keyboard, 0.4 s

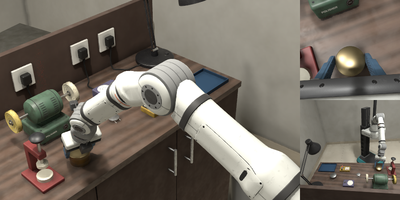R -250 919 1097, -24 87 44, 87 0 49, 68. Camera 1763, -2 56 83, 100 3 0

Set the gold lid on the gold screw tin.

> d5 f8 s8 i5 j3 x10
